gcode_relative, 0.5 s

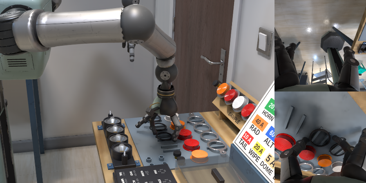R 529 -127 19, 0 0 -100, -72 69 0, 65, tips 0 -43 145, 23 102 130, 0 41 147, -23 103 129. L 447 318 194, 0 0 -100, 0 -100 0, 126, tips 0 76 145, 23 -100 131, 0 -74 147, -23 -100 131. Base. Camera 305 -1280 646, 10 92 -37, 99 -11 1

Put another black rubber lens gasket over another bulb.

T1 G91 G1 X-0.1 Y-0.1 Z-0.8 A0.0 B0.0 C0.0 S39.6
T1 M100 (thumb) 0.0 4.3 -0.9
T1 M100 (index) 0.0 -4.1 3.2
T1 M100 (middle) 0.0 -6.8 -0.9
T1 M100 (ring) 0.0 -5.7 4.8
